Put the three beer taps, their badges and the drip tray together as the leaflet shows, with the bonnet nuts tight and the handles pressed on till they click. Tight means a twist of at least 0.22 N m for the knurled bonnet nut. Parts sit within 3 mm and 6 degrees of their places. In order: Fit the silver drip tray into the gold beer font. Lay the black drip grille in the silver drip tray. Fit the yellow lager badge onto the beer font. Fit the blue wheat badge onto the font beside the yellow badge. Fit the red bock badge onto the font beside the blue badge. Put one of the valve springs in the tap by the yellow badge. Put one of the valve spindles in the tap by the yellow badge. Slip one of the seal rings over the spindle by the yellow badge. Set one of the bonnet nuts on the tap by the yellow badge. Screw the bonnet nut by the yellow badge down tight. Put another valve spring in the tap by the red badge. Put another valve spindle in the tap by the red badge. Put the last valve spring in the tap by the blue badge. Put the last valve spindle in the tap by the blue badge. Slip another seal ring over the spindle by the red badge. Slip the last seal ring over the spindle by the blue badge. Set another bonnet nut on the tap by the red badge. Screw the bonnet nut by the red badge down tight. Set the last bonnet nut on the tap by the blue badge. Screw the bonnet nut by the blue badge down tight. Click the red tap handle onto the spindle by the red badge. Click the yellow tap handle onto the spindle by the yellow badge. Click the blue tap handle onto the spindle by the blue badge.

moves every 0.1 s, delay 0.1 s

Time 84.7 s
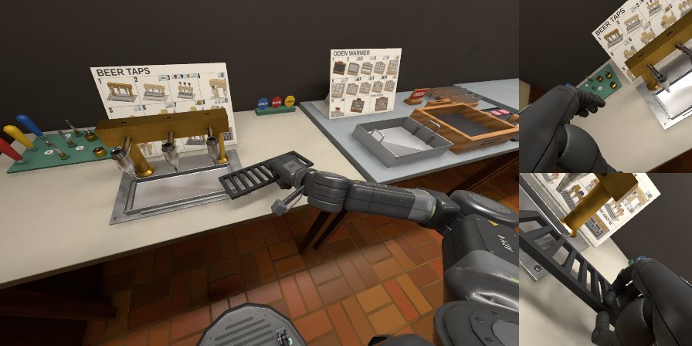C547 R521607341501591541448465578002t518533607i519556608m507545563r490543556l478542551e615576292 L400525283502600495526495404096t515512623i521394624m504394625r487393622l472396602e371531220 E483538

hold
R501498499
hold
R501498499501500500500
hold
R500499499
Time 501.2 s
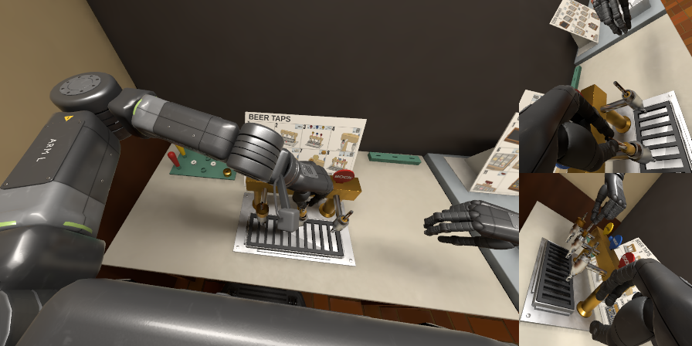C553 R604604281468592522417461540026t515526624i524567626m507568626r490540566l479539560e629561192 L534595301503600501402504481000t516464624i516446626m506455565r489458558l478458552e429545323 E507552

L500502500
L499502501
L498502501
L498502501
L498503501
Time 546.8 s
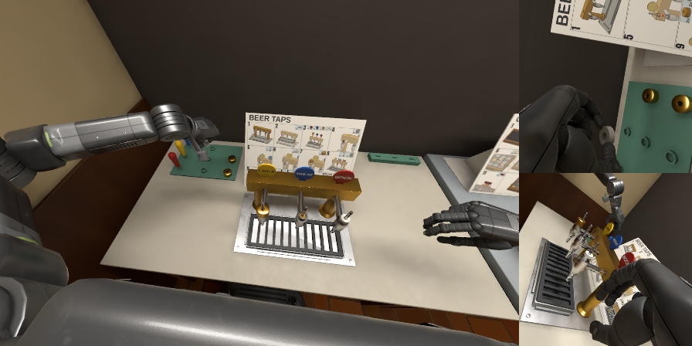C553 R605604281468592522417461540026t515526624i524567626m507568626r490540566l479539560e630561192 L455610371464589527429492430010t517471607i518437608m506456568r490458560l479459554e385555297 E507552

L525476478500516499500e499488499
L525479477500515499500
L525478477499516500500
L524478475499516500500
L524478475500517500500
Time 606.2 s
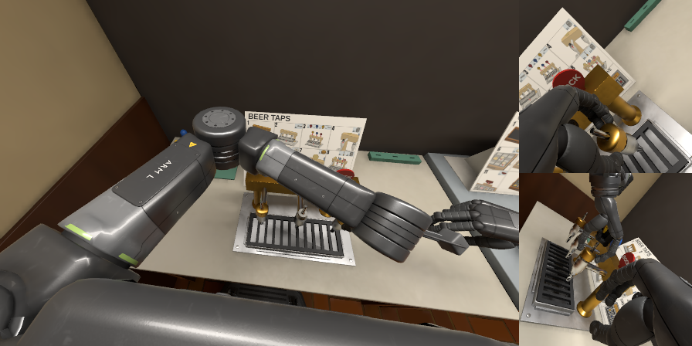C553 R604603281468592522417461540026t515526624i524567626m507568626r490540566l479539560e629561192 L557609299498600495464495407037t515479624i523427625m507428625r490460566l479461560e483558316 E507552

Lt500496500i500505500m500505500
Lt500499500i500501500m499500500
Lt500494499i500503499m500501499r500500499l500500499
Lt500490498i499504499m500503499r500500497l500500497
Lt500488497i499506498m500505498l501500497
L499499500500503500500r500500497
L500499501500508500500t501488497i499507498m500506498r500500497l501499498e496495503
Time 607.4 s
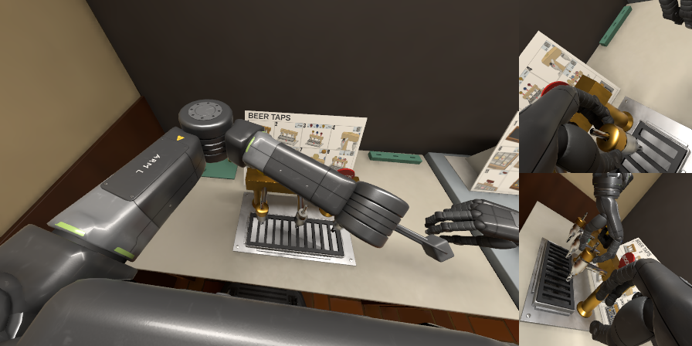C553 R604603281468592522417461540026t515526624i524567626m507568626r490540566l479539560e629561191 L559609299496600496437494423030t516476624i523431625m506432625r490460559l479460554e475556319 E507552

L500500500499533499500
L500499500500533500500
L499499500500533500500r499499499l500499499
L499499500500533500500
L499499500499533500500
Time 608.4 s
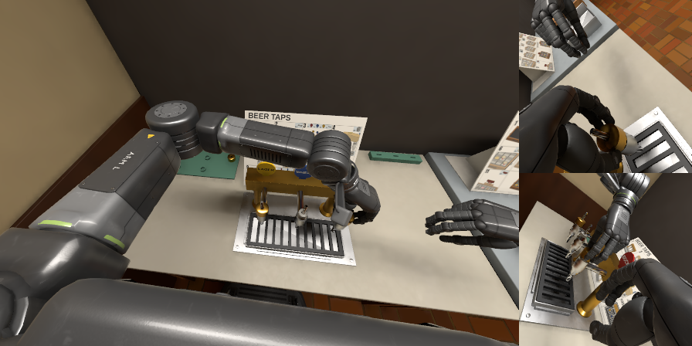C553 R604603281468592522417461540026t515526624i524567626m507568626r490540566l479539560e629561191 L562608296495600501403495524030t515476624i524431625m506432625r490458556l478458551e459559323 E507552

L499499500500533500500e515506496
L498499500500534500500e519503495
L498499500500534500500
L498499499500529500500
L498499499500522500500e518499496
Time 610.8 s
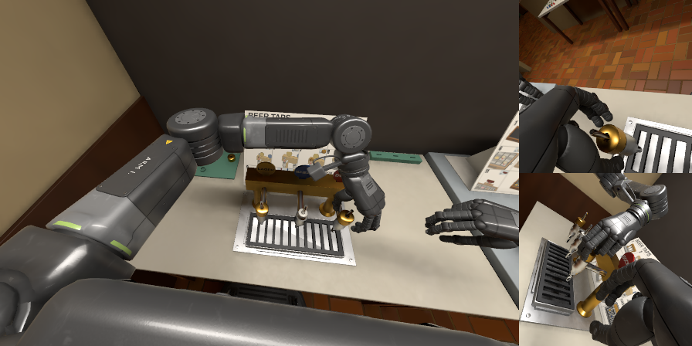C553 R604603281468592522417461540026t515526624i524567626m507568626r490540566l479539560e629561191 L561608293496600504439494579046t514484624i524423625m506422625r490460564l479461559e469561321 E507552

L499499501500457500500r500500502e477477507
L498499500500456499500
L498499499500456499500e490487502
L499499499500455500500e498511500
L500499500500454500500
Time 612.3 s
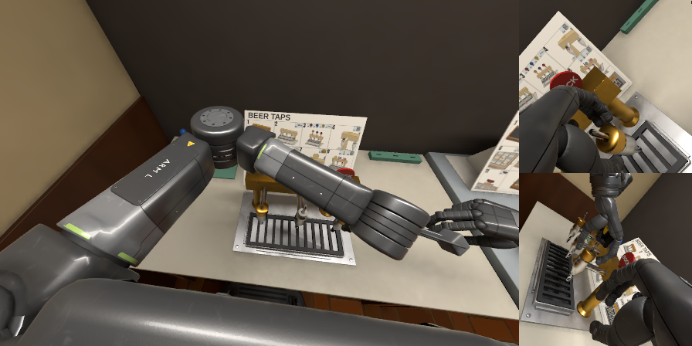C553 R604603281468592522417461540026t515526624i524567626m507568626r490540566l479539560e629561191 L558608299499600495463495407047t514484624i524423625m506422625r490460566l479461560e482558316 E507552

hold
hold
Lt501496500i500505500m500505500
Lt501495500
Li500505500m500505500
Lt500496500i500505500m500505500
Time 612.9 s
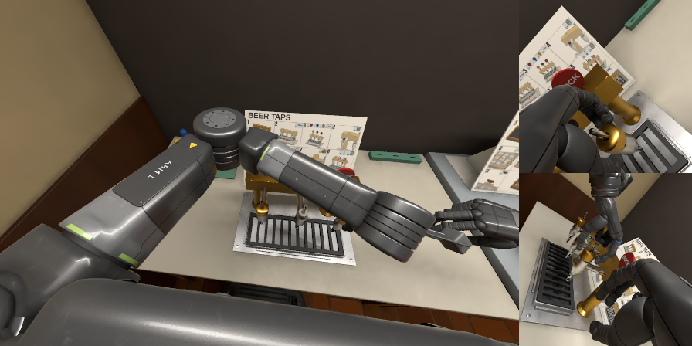C553 R604602281468592522417461540026t515526624i524567626m507568626r490540566l479539560e629561191 L557608299498600495465495406040t515481624i524427625m506426625r490460566l479461560e483558315 E507552

Lt500496500i500505500m500505500
Li500505500m500505500
Lt500499500i500501500m500501500
Lt500497499i499503499m500502499
Lt500492498i499504498m500504498r500500497l500500498
Lt501489498i499506499m500506498l501500497
L499499500500502500500i499506499r500500497
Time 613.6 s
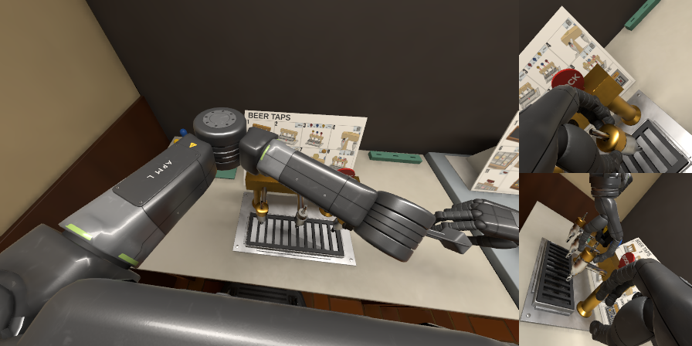C553 R604603281468592522417461540026t515526624i524567626m507568626r490540566l479539560e629561191 L557608299498600495465495406031t515477624i524431625m506431625r490460565l479461559e483558315 E507552

L499499500500508500500i499507499r500500497l501500497
L499499501500515500500r500500497e489494505
L499499501500523500500t500490498r500500497l500500497
L499499501500529499500r500500497
L499499501499533499500
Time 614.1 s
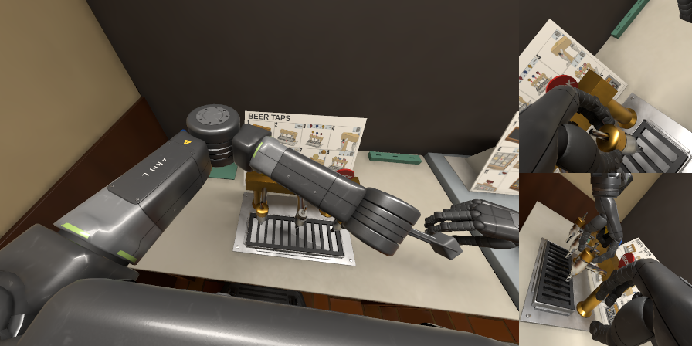C553 R604603281468592522417461540026t515526624i524567626m507568626r490540566l479539560e629561192 L558609299497600495449495414030t516477624i524432626m506432625r490460560l480461555e479557318 E507552

L498499501499533500500r500499498l500499498e474496510
L498499501500533500500
L499499500500533500500
L499499500500533499500r499499499l500499499
L499499501499533499500
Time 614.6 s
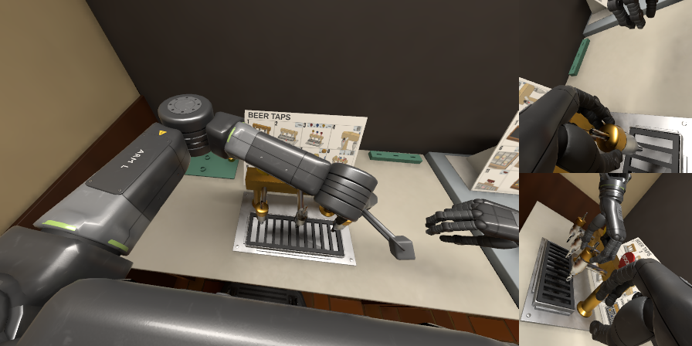C553 R604602281468592522417461540026t515526624i524567626m507568626r490540566l479539560e629561191 L560608298495600498411494455030t516476624i524432626m506432625r491459558l479460552e466555322 E507552

L499499501499533500500e486496503
L499499501499533500500t499490498r500499499l500499499
L499499500500533500500
L499499500500533499500
L498499501500533500500
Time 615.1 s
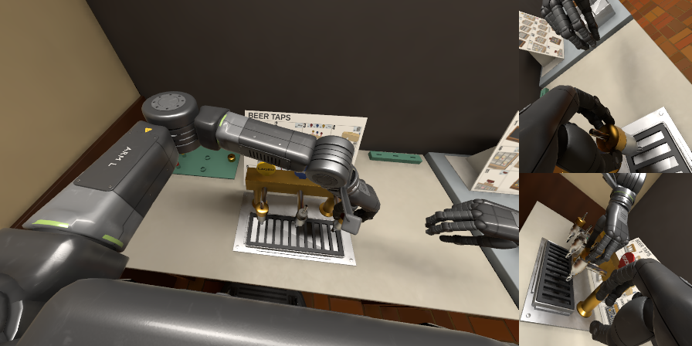C553 R604603281468592522417461540026t515526624i524567626m507568626r490540566l479539560e629561191 L562609296494600500401494510030t515476624i524432626m506432625r490458556l478459551e460554323 E507552

L498499501499533500500
L498499501500533500500
L498499501500533500500
L498499501500533500500
L498499501500531500500
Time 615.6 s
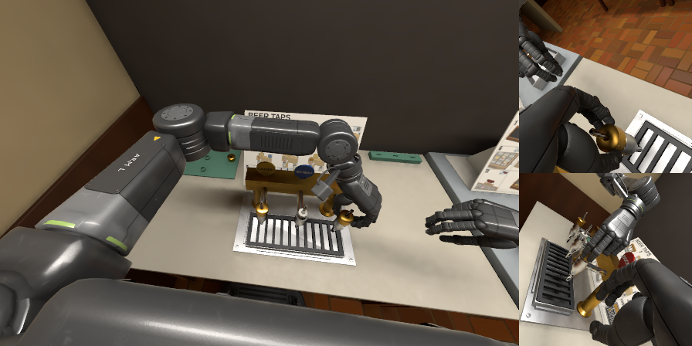C553 R604603281468592522417461540026t515526624i524567626m507568626r490540566l479539560e629561191 L562609294495600503421494561030t515476624i524431626m506432625r490458556l478459551e463561322 E507552

L498499501500525500500t500492498i500506498m500504498r500499500
L498499501500516500500t500491498m500505498
L498499501500508500500t500492498
Lt500493499i499505499m500504499e504496499
Li499506499m500505499
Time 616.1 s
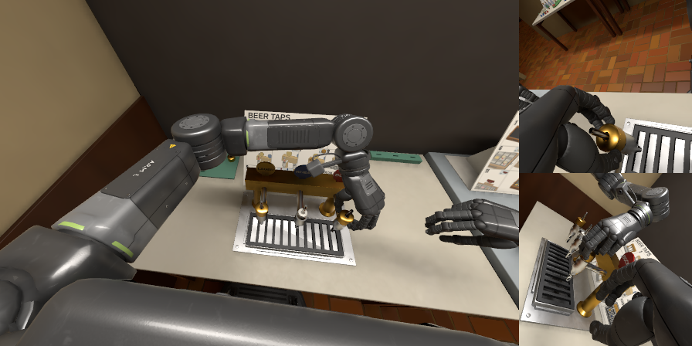C553 R604603281468592522417461540026t515526624i524567626m507568626r490540566l479539560e629561191 L561609293496600504447495585030t515476624i524431625m506431625r490457556l478459551e470564320 E507552

Lt500491498m500506498
Lt500492498m500505498
Lt500497499i500502499m500502499
Lt500501500i500499500m500499500
Lt500501500i500499500m500499500
L499499500t500502500i500498500m500498500
Lt500503500i500498500m500498500
Lt500505500i500495500m500495500
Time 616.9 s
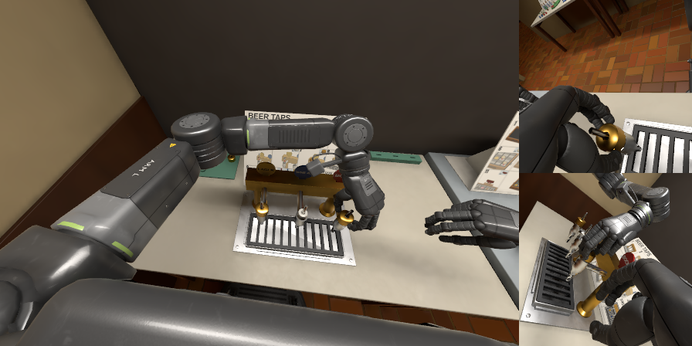C553 R604603281468592522417461540026t515526624i524567626m507568626r490540566l479539560e629561191 L561609293496600504448495585034t515478624i525429625m506428625r490457556l478459551e470563320 E507552

Lt500505500i500494500m500494500r500502504l501502502
Lt500504500i499496500m500496500r500501504l500502505
Lr500502507l500501504
Ll500500503
L499500500500494500500r500501505l500499503
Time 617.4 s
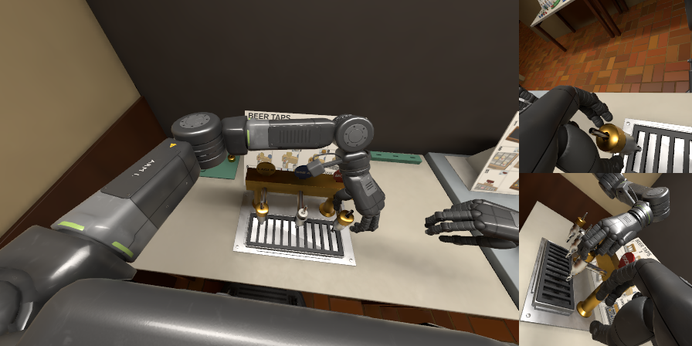C553 R604603281468592522417461540026t515526624i524567626m507568626r490540566l479539560e629561191 L561609293496600504448495585045t514483624i524423626m506423626r490459562l478460555e471563320 E507552

L499499500500485500500r500500502
L498499500500472500500r500500502l500500502
L498499501500461500500
L498499500500456499500l501501502e478479507
L499499500500455499500
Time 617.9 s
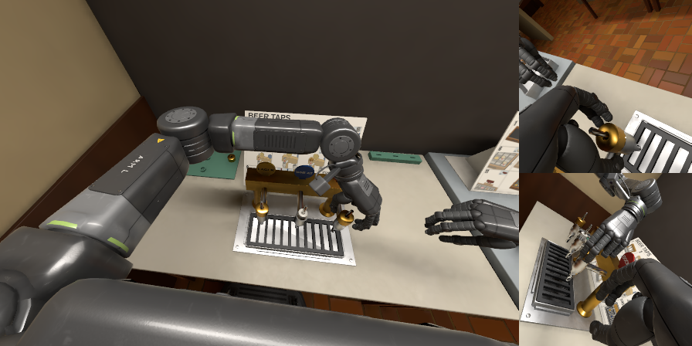C553 R604603281468592522417461540026t515526624i524567626m507568626r490540566l479539560e629561191 L562609295494600502418494557046t514483624i524423626m506423626r490460566l478460558e464561322 E507552

L499499499500456500500e493497502
L500500499500455500500e501517498
L500500500500452499500
L500498501500451499500
L499499501500451500500
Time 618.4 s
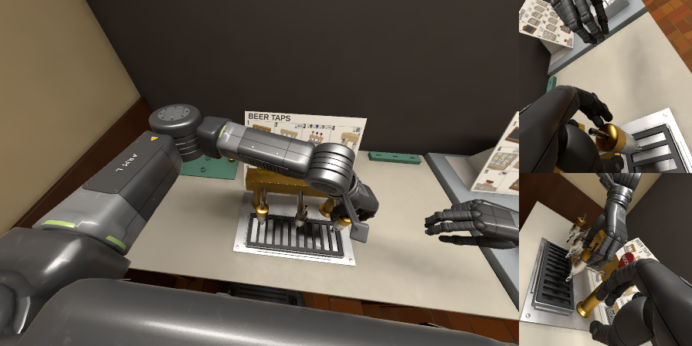C553 R604603281468592522417461540026t515526624i524567626m507568626r490540566l479539560e629561191 L561609297495600498401495484046t515483624i524423626m506423626r490460566l479461560e460560323 E507552

L500499501500452500500
L500499501501452501500
L499500500501452501500e543498486
L499500500500458501500
L498500500500467501500e531498487
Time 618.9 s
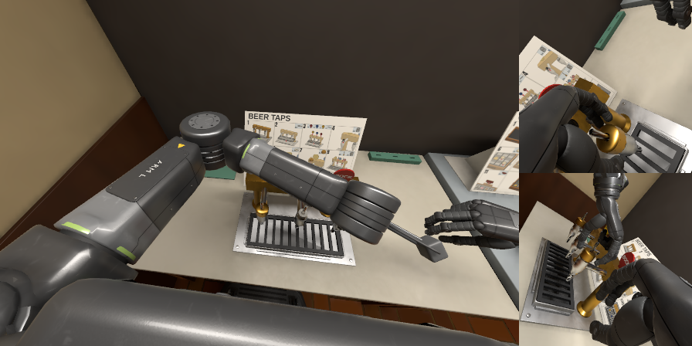C553 R604603281468592522417461540026t515526624i524567626m507568626r490540566l479539560e629561192 L559609299498600495443495418046t515483624i524423626m506423626r490460566l479461560e475562319 E507552

L498499500500480501500
L498499501501491501500
hold
hold
hold
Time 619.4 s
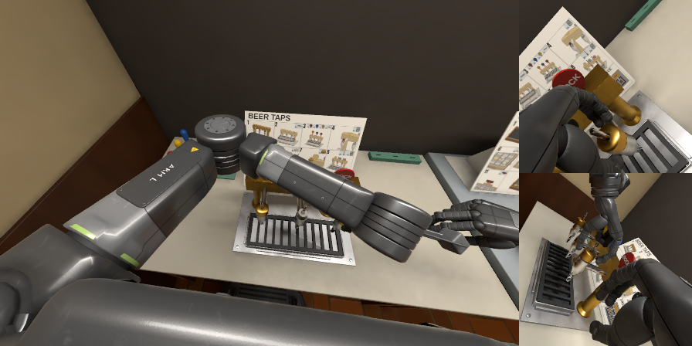C553 R604603281468592522417461540026t515526624i524567626m507568626r490540566l479539560e629561192 L557609299499600495465495406046t515483624i524423626m506423626r490460566l479461560e483561315 E507552

Lt500497501i500504500m500504500
Lt500495501i500505500m500505500
Li500505500m500505500
Lt500494500i500505500m500505500
Lt500494500i500506500m500505500
Lt500494500i500506500m500505500
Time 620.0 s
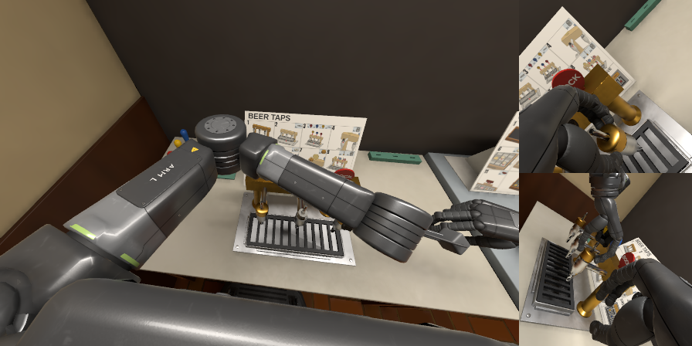C553 R604603281468592522417461540026t515526624i524567626m507568626r490540566l479539560e629561192 L557609299498600495465495406036t515479625i524428626m506428626r490460566l479461560e483561315 E507552

Lt500500499i500501500m500503500
Lt501494498i500503499m500502499r500500499
L499500500t501489497i499505498m500504498r500500497l500500498
Lt501485497i499506498m500505498
L499499500500501500500t501486497r500500497l501500497
L499499501500506500500i499506499r500500497
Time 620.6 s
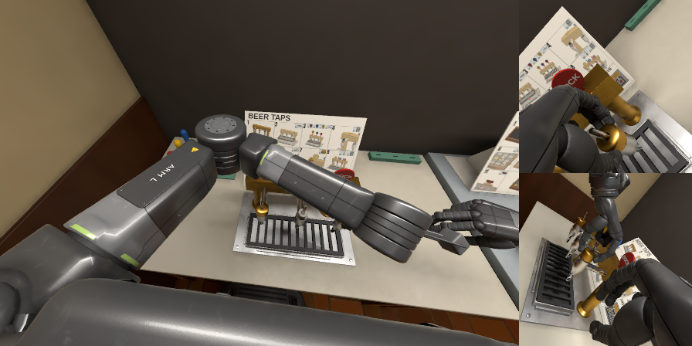C553 R604603281468592522417461540026t515526624i524567626m507568626r490540566l479539560e629561192 L557609299498600495465495407030t515476624i524431625m506432625r490460564l479461558e483561315 E507552

L499499501499513500500t501488497i499507499r500500497l501500498
L499499501499522500500r500500497l500500498
L499499501500529499500
L499499500500533499500r500500497l500500498
L499499500500533500500e474495510
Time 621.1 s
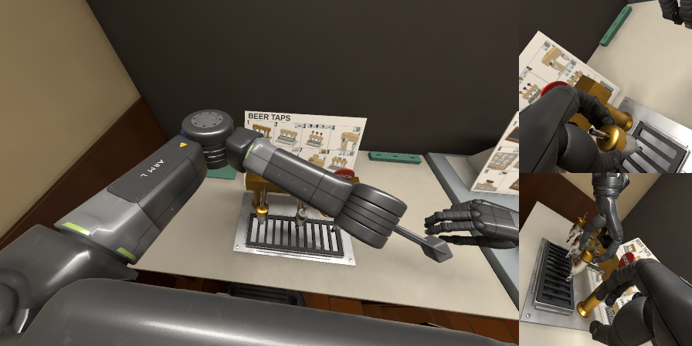C553 R604603281468592522417461540026t515526624i524567626m507568626r490540566l479539560e629561191 L559609299497600496437495423030t515476624i523431626m506432625r490460560l479461555e476561318 E507552

L500499500499533500500r500499498l500499498
L500499500499533500500
L499499500499533499500
L499499501500533499500r499499499l500499499
L499499500500533500500
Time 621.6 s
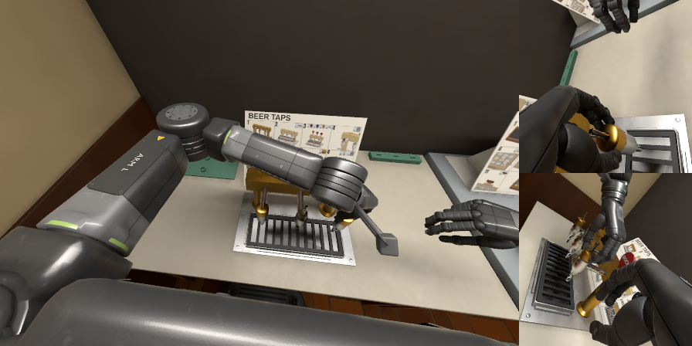C553 R604603281468592522417461540026t515526624i524567626m507568626r490540566l479539560e629561191 L561609298495600498405494469030t515476624i523431626m506431625r491459557l479460552e464559322 E507552

L499499500500533500500
L499500500499533500500r500499499l500499499
L499500500499533500500
L499500500500533500500
L499499500500533500500
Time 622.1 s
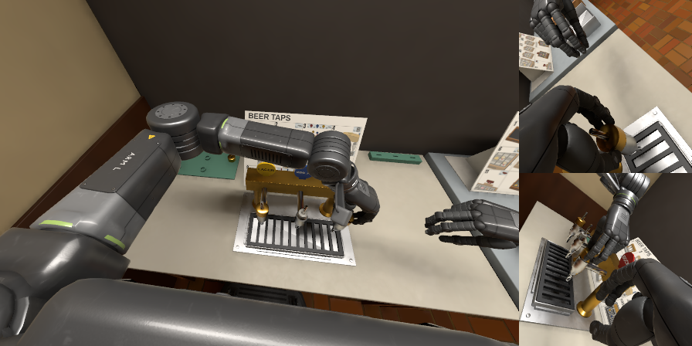C553 R604603281468592522417461540026t515526624i524567626m507568626r490540566l479539560e629561191 L562609296494600500403494524030t515476624i523431626m506432625r490458556l478458551e459559323 E507552

L498499500500533500500
L499499500500533500500
L499499500500534499500e520505495
L499499500500532499500e522494495
L498499500500526500500
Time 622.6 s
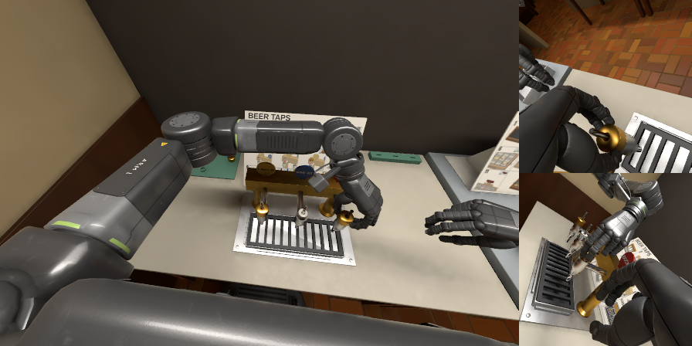C553 R604603281468592522417461540026t515526624i524567626m507568626r490540566l479539560e629561191 L562609293496600503431495572030t515476624i523431626m506432625r490458556l478458551e465563321 E507552

L498498500500518500500
L499499500500510500500
hold
hold
hold
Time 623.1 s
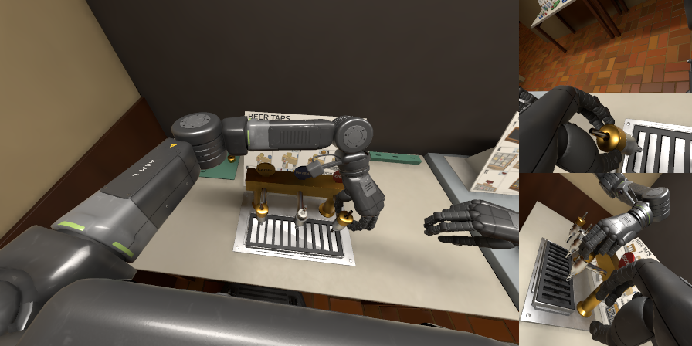C553 R604603281468592522417461540026t515526624i524567626m507568626r490540566l479539560e629561191 L561609293497600504448495586030t515476624i523431626m506432625r490458556l478458551e471563320 E507552

Lt500489498m500505498r500499500
Lt500495499i500503499m500503499
Lt500501500i500499500m500499500r500501500
Lr500501500
Lt500501500i500498500m500498500
Lt500502500i500498500m500498500
Lt500503500i500497500m500497500
Lt500506500i500493500m500493500r500501504l500501501
Li500495500l501502505
Lr500501507l500502504
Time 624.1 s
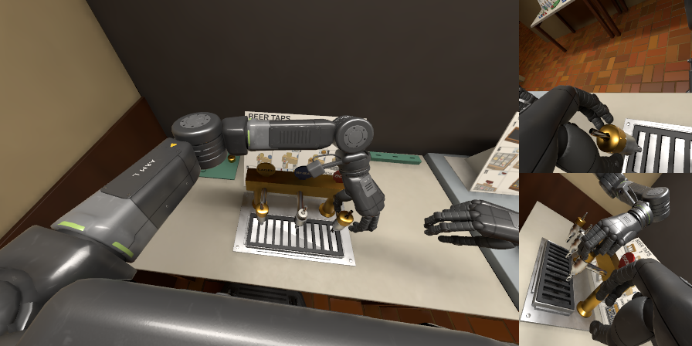C553 R604603281468592522417461540026t515526624i524567626m507568626r490540566l479539560e629561191 L561609293497600504448495585043t515482624i524424626m506425625r490459558l478459552e471563320 E507552

Ll501501506
L498499501500495500500r500500504l500501504
L498499501500487500500l501501504e491495504
L498499501500474500500r500500502
L499500501500463500500l500500501
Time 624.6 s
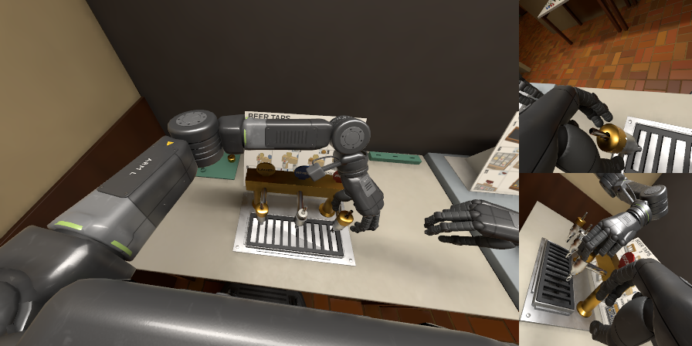C553 R604603281468592522417461540026t515526624i524567626m507568626r490540566l479539560e629561191 L561609293496600504439494579047t515484624i524423626m506422625r490460565l479461559e469562321 E507552

L499499500500457500500
L499499499500457499500
L498499499500458499500e490485503
L499499499500457500500e497506500
L499499500499455500500
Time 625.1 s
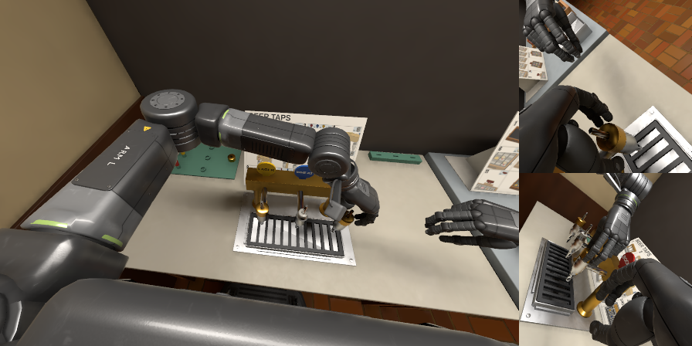C553 R604603281468592522417461540026t515526624i524567626m507568626r490540566l479539560e629561191 L562609296494600501402494521047t515484624i524423626m506422625r490460566l479461560e460553324 E507552

L500498500500452499500
L500500501500452500500
L500500500500452500500
L500500501500452500500
L499499501501452500500
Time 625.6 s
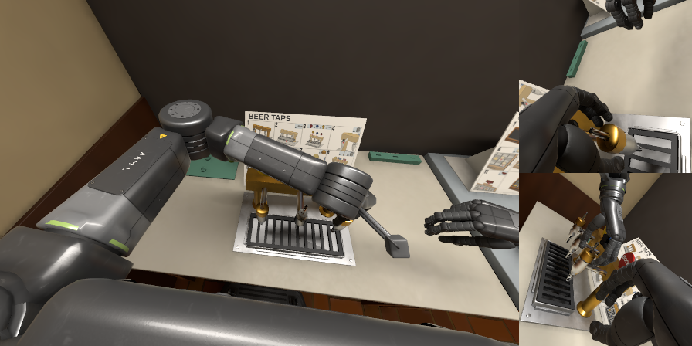C553 R604603281468592522417461540026t515526624i524567626m507568626r490540566l479539560e629561192 L560609299496600496417494445047t515484624i524423626m506422625r490460566l479461560e466557322 E507552

L499499501501455501500
L498499500501463501500e535498486
L498500500500474501500
L498500500500487501500
hold
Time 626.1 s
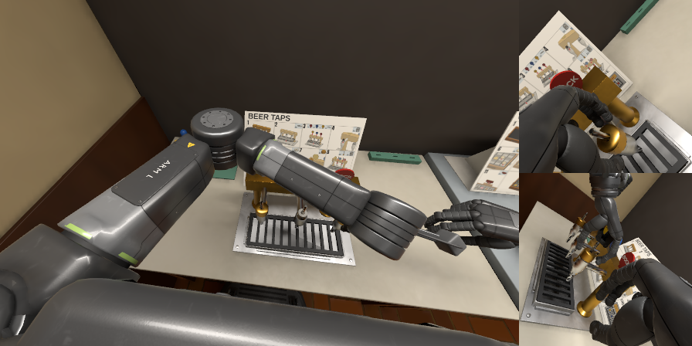C553 R604603281468592522417461540026t515526624i524567626m507568626r490540566l479539560e629561192 L557609299499600495463495407047t515484624i524423626m506422625r490460566l479461560e481558316 E507552

hold
hold
Lt500499500i500502500m500501500
Lt500495500i500506500m500505500
hold
L499499501t500495500i500506500m500505500
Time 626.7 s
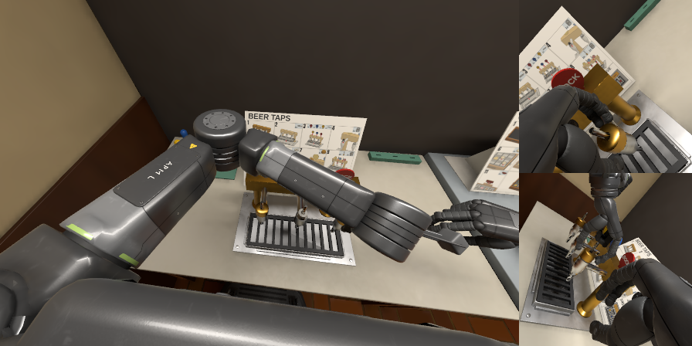C553 R604603281468592522417461540026t515526624i524567626m507568626r490540566l479539560e629561192 L557609299498600495465495407043t515483624i524425626m506424625r490460566l479461560e483559316 E507552

Lt500496500i500506500m500505500
Lt500496500i500506500m500505500
Lt500496500i500501500m500505500
Lt500501500i500500499m500505500
Lt501497499i499505499m500501499
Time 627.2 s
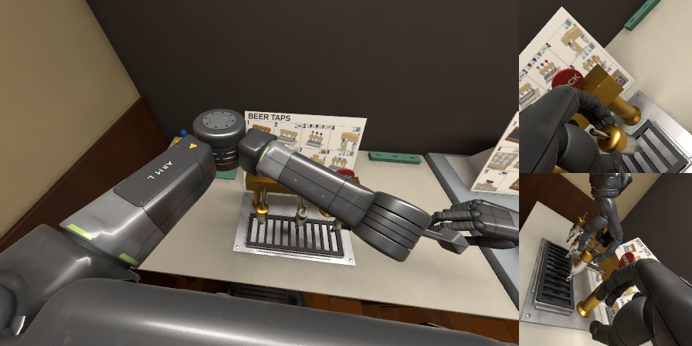C553 R604603281468592522417461540026t515526624i524567626m507568626r490540566l479539560e629561191 L557609299498600495465495407032t515478625i524430626m506432626r490460566l479461560e483559316 E507552

Lt501492498i499508498m500503498r500500498l500500498
Lt501491498r500500497l501500497
L499499500500502500500
L499499500500504500500i499507499m500503499r500500497l501499497e499495501
L499499500500509500500r500500497
L499499500500513500500l500500498
L499499500500515500500t500492499r500500497l500500498
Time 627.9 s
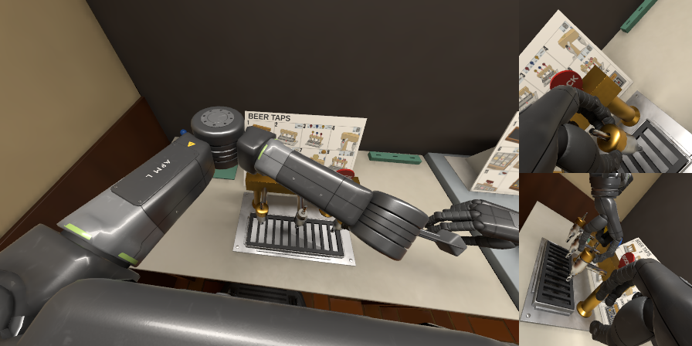C553 R604603281468592522417461540026t515526624i524567626m507568626r490540566l479539560e629561191 L558609299498600495459495409030t515477624i524432626m506432625r490460561l479460555e482557316 E507552

L499499500500515500500
L499499501499515500500
L499500500499516499500r499499498l500499498
L499500500500516499500
L499500500500516500500
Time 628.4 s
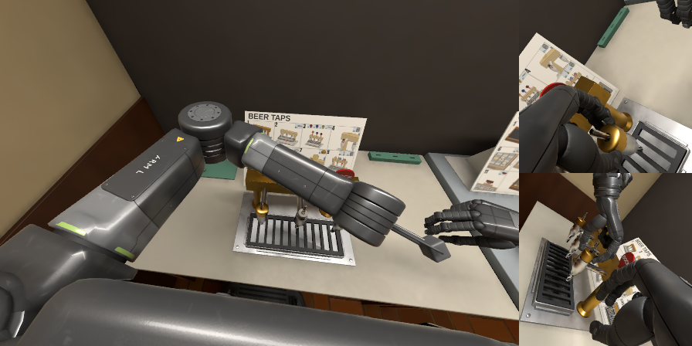C553 R604603281468592522417461540026t515526624i524567626m507568626r490540566l479539560e629561191 L559609299497600495437494422030t515477624i524432626m506432625r490460558l479460553e475557319 E507552

L499500500500516500500r500498499l500499499
L499500500500516500500t500490498i499508498m500504499
L499500500500515500500e489496504
L499500501499515500500r500499499
L499499501499515500500t501489498i499508498m500505499
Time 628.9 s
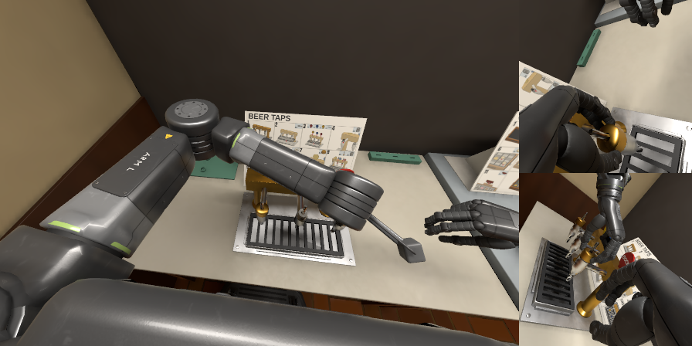C553 R604603281468592522417461540026t515526624i524567626m507568626r490540566l479539560e629561191 L560609299496600497419495442030t514477624i524432626m506432625r490457556l478458551e469556321 E507552

L499499500500516500500
L499499500500516499500
L498499500500516499500
L498499501500515500500m500504498
L499499500500515500500t501492498i499507498m500503498
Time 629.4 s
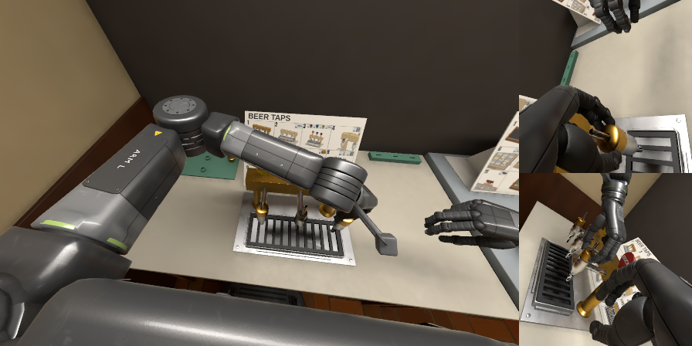C553 R604603281468592522417461540026t515526624i524567626m507568626r490540566l479539560e629561191 L561609298495600498406495466030t514477624i524432626m506432625r490457556l478458551e464556323 E507552

L499499500499515500500t501491498i499508498
L499499500499516500500m500504499
L499499500500516500500t501490498
L499499500500516499500t500489498e497496501
L498499500500515499500
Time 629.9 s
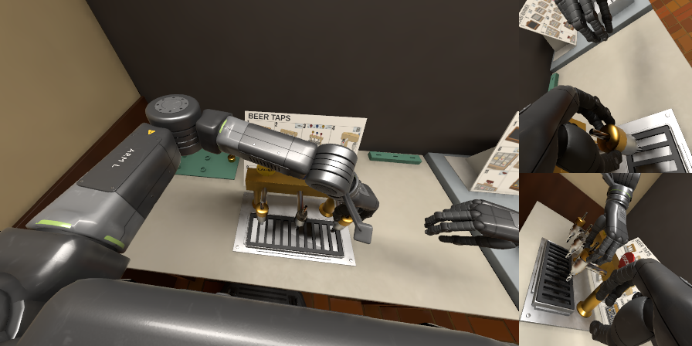C553 R604603281468592522417461540026t515526624i524567626m507568626r490540566l479539560e629561191 L562609297494600499401494491030t515477624i524432626m506432625r490457556l478458551e460555323 E507552

L498499500500515500500t500490498
L499499501500515500500t500492499i499507499m500503499
L499499501500516500500t501491498i499508498m500504498
L498499501500516500500t501492499i499507499m500503499
L498499500500516500500i499507498
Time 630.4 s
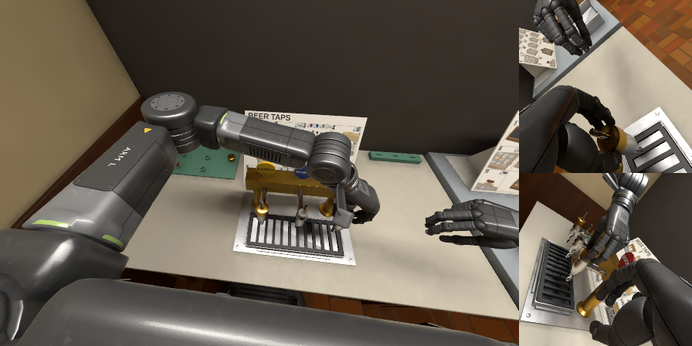C553 R604603281468592522417461540026t515526624i524567626m507568626r490540566l479539560e629561191 L562609296495600501402495518030t515477624i524432626m506432625r490457556l478458551e459555323 E507552

L498499500499515500500t500491498i499508498
L498500500499515500500t500490498i499509498m500504499
L498500500500516500500t500489497m500505498
L498500500500516500500
L498500500500513500500t499490498
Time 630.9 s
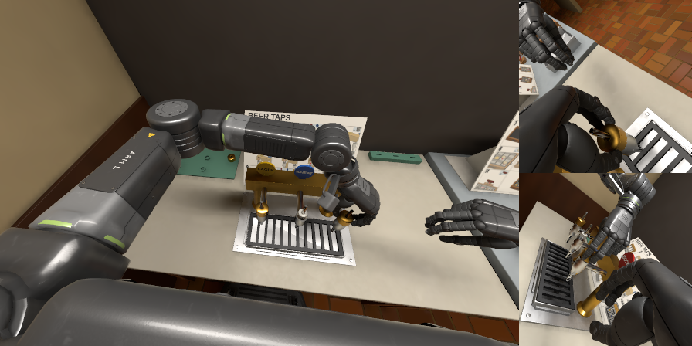C553 R604603281468592522417461540026t515526624i524567626m507568626r490540566l479539560e629561191 L562609295495600501410495543029t516476624i524431626m506432625r490457556l478458551e460558323 E507552

L498499500500509500500
L498499499500507500500
L499499500500498500500
hold
Lt497489498m501504499
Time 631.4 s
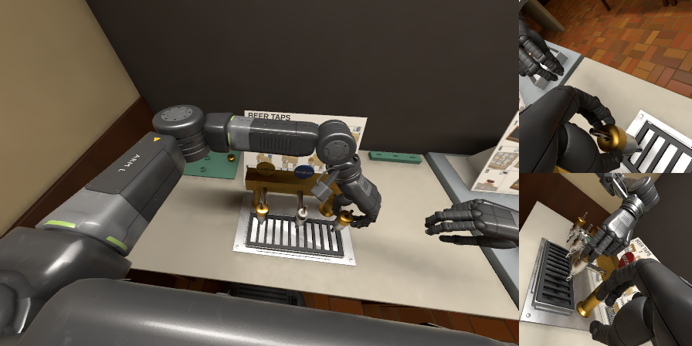C553 R604603281468592522417461540026t515526624i524567626m507568626r490540566l479539560e629561191 L562609294495600502416495554029t516476624i524432626m505433625r490457556l478458551e462560322 E507552

hold
hold
Lt499486496i498510497m500506498
Lt500476492i498515495m500510496r500500501l500500501
Lt501470489i497518494m500513495
hold
Li497518494r500500499l500500499
Lm499513495
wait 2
L499499500500501500500
L499499500500502500500
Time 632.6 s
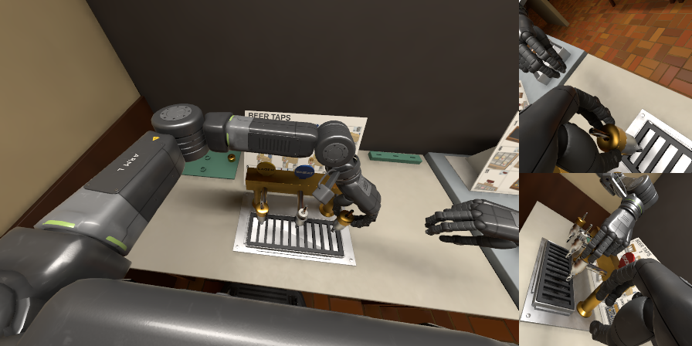C553 R604603281468592522417461540026t515526624i524567626m507568626r490540566l479539560e629561191 L562609295495600502415495552028t515475624i524432626m505433625r490457556l478458551e461560323 E507552

L499499500500504500500
L499499500500505500500
L499499500500505500500
L498499500500505500500
L498499501500505500500
